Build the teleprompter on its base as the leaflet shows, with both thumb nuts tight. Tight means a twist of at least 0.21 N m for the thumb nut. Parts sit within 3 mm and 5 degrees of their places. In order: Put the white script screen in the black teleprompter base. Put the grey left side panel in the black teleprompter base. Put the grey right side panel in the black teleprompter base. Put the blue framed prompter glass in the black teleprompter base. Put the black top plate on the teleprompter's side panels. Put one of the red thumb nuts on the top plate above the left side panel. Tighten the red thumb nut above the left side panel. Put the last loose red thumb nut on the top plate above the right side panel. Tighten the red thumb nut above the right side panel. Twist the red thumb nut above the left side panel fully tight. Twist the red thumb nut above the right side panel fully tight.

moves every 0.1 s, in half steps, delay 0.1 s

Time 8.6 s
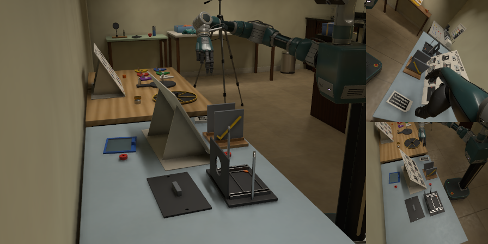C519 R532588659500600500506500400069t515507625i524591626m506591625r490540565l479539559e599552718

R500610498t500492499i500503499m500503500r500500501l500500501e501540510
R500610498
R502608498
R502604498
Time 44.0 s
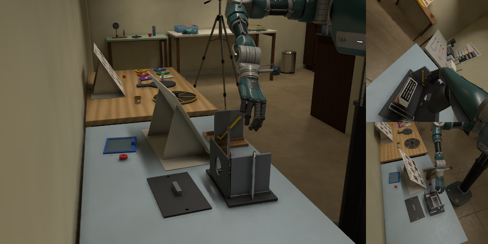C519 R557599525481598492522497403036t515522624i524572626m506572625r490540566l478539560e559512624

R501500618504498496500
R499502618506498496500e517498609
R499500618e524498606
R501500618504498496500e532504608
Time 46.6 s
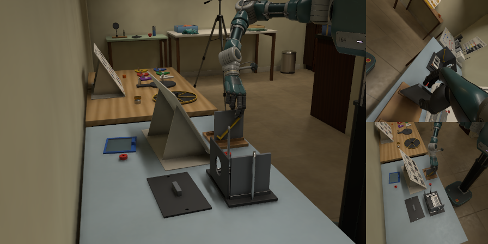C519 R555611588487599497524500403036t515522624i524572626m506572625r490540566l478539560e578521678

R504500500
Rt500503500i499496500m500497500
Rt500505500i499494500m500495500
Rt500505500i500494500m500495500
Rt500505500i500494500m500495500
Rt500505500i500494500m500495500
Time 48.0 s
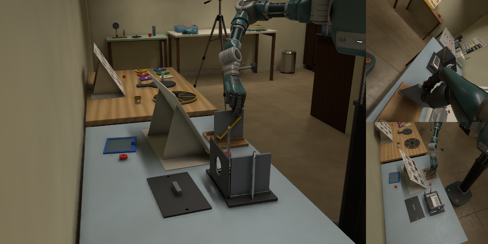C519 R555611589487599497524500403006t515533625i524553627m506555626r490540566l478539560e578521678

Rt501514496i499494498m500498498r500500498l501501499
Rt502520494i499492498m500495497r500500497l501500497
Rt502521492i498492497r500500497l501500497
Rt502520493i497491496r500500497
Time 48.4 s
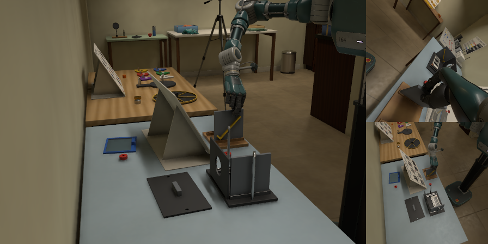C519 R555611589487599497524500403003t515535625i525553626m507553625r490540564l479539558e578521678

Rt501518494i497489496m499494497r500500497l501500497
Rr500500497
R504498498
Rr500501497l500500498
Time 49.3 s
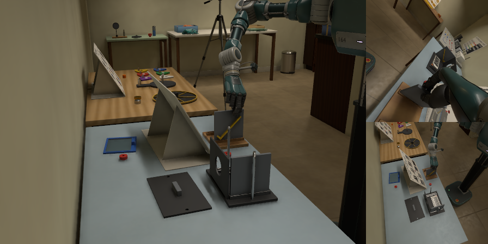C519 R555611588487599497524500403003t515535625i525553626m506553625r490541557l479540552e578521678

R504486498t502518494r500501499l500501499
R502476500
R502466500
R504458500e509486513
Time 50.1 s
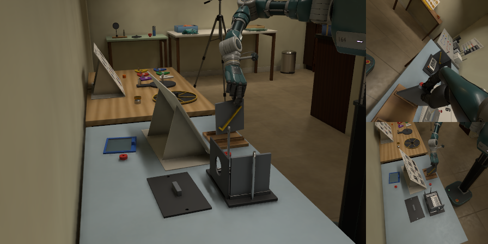C519 R555601588487599497524500403003t515535625i525552626m506554625r490542556l478541551e581517680

hold
hold
Rt503518494m499492496r500501500l500501500
R504484494498500502500
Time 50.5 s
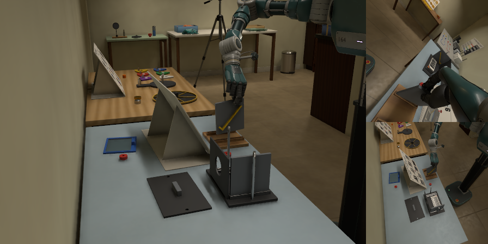C519 R555601588487599497524501403003t515535625i525552626m506554625r490542556l478541551e580517680

R505458486
R507440461496502504500
R511440433496504506500e475474468
R513448409497504508500e460468447
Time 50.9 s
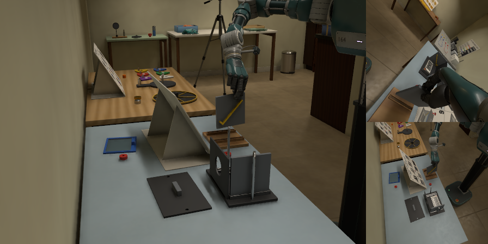C519 R555591581484599495523499403003t515535625i525552626m506554625r490543556l478542551e579514678

R514452401497504508500e455464433
R514454399494504506500e456466427
R514454401494504506500
R512452403495506508500
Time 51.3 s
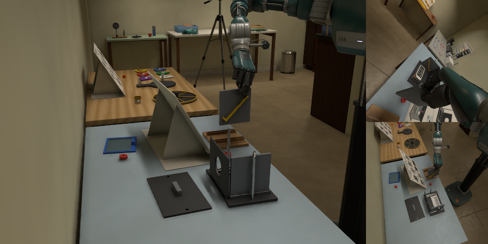C519 R557582561480598493520497402003t515535625i525552626m506554625r490543556l478542551e570506663

R514452403497506508500
R514454401497504508500
R514454399494504506500e477476416
R513476407494504506500e482486417
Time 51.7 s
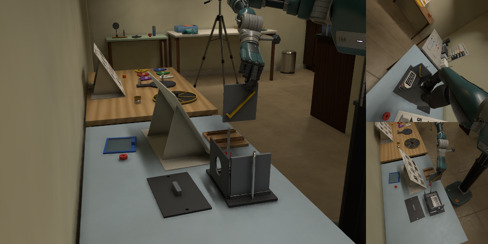C519 R559573541474596491517496402003t515535625i525552626m506554625r490543556l478542551e564501646

R512516421495504508500t504518493m500492495
R508560445496504506500
R504590474498502504500
R502602494
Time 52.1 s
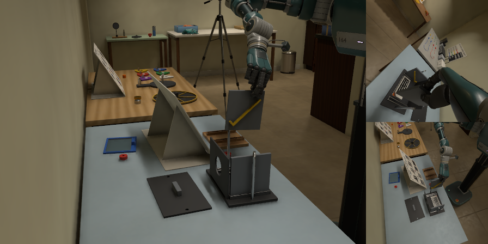C519 R560582528471595490515494401003t515535624i525552626m507554625r490543556l478542551e560507633

R502606502
R502594502
R502580500e500558494
R502554500e501540492
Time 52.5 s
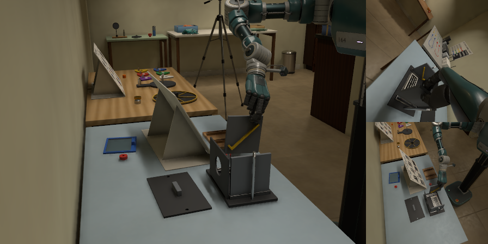C519 R560602529471595490515494401003t516535624i525552626m507554625r490543556l478542551e559522631

R504528500e500516498
hold
hold
hold
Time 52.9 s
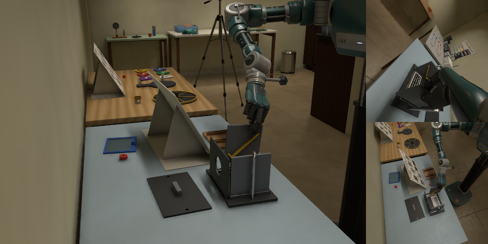C519 R560605529470595490515494401003t516535624i525552626m507554625r490543556l478542551e559524631

R502498500
hold
hold
hold
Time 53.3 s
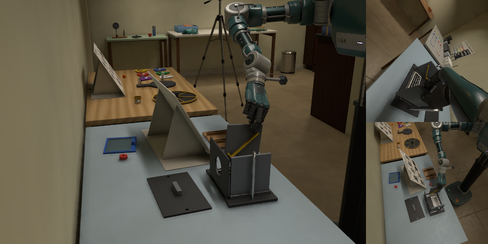C519 R560605529470595490515494401003t516535624i525552626m507554625r490543556l478542551e559524631

R486502495500502502500t504518494i496490496m498491495
R467504493498502504500
R459506489
R463506491
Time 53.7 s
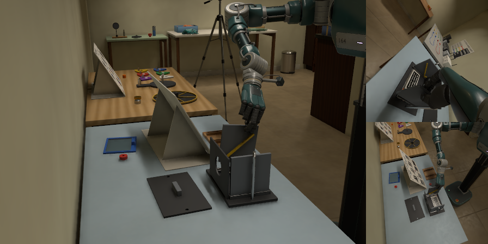C519 R555606528469594489514494401003t516535625i525552626m506553624r490543556l478542551e559524630

R477504494500500502500
R492500497
hold
hold
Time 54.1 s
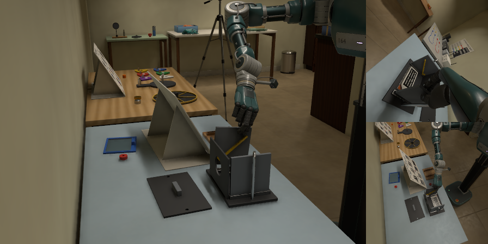C519 R551607527468594489515494401003t516535625i525552626m506553624r490543556l478542551e559523628

hold
hold
hold
R504500500500494502500
R504500500500490502500
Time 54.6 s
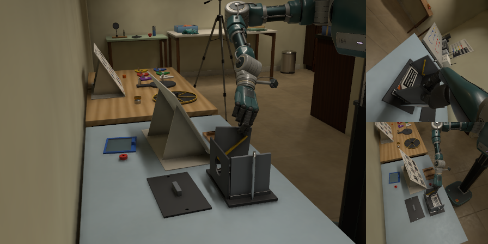C519 R551607527468594489515494401003t516535625i525552626m506553624r490543556l478542551e559523628

R502500498
R502504496
R504510498
R504512498
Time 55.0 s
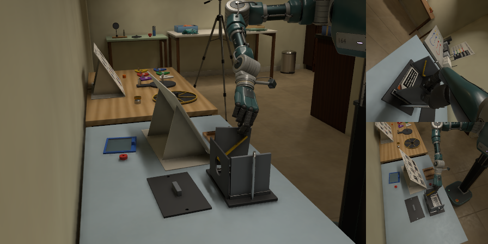C519 R551608526468594488519494402003t516535625i525552626m506553624r490543556l478542551e559522627

R502508498
hold
hold
hold
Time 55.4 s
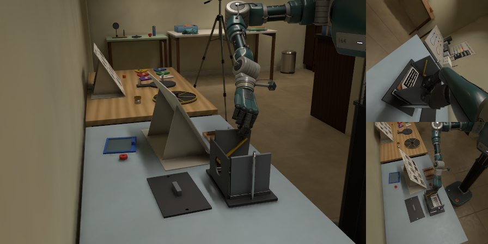C519 R551609526468594488519494402003t515535625i525552626m506553624r490543556l478542551e559523627

R504496500
R506488502
R522484504502498502500
R539486509
R551490510502496500500
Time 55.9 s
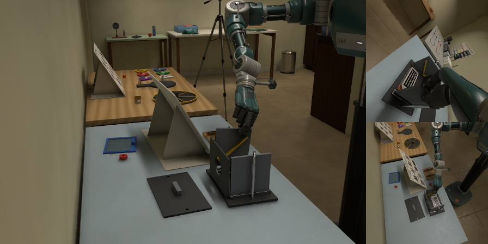C519 R553607527468594489520495402003t516535625i525552626m506553624r490543556l478542551e559522628

R547490510
R531492506502498500500
hold
R506500500
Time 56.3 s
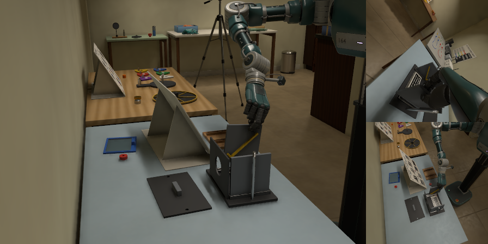C519 R561605529469594489521496402003t516535625i525552626m506553624r490543556l478542551e559523630

hold
hold
hold
hold
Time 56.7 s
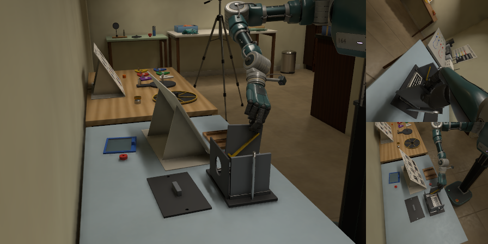C519 R561606529469594489521496402003t516535625i525552626m506553624r490543556l478542551e559523630

R486500495500500502500
R467502491e499488484
R457504489498502504500t502519494i497491497e498482480
R461504491e499484484
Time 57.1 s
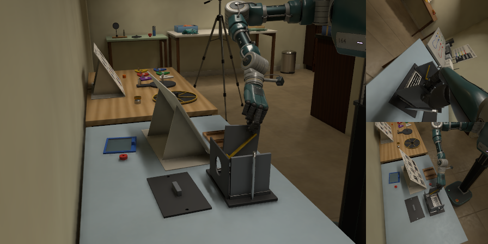C519 R556606528468594489521496402003t516535625i525552626m506553624r490543556l478542551e559521628

R477504494e499490490
Re500496496
hold
R502498500
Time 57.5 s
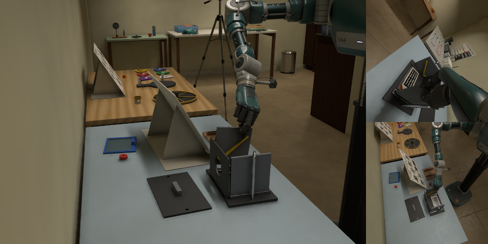C519 R552607527467594489521495402003t515535625i524552626m506553624r490543556l478542551e559520627

R502498500
hold
hold
R502498500502498500500
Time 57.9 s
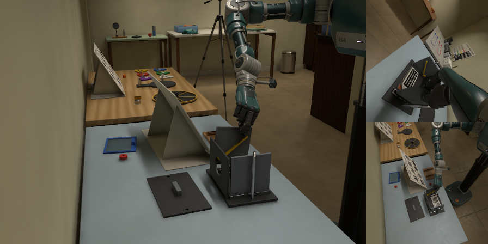C519 R552607527467594489521495402003t515535625i524552626m506553624r490543556l478542551e559520627

R500500500502498498500
hold
R502506498
R502510498
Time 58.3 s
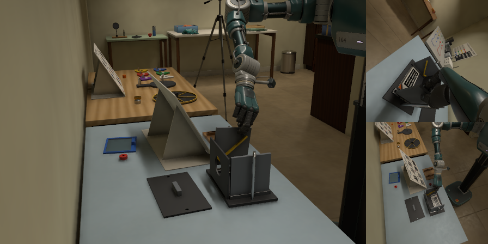C519 R551607527468594489521496402003t515535625i524552626m506553624r490543556l478542551e559518625

R504512498
R504508498
hold
R502500498
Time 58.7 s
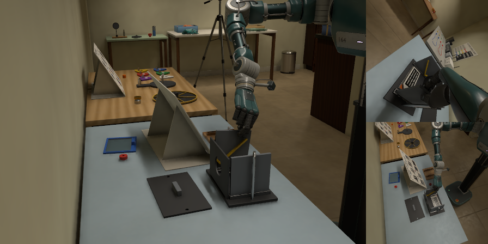C519 R551609526468594489521496402003t515535625i524552626m506553624r490543556l478542551e559520625

hold
hold
hold
R508500501
R512500501502498498500
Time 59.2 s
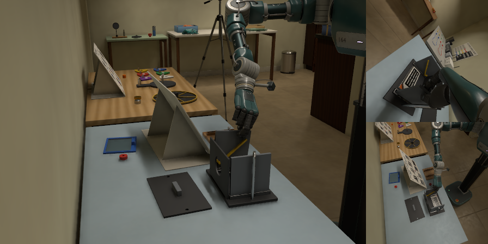C519 R551610526468594489521496402003t515535625i524552626m506553624r490543556l478542551e559521625

R510504499504498494500
R500504496503500492500
R498508496503500488500e503458458
R490506495503500488500e506450447
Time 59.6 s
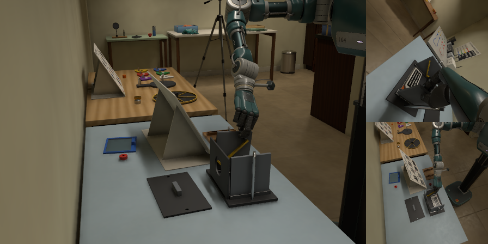C519 R552611526474596491522497402003t515535625i524552626m506553624r490543556l478542551e559515620

R484504495501500492500e505468461
R488502497502502494500e501498488
R498500500e498514502
R502500500500500496500e497522510
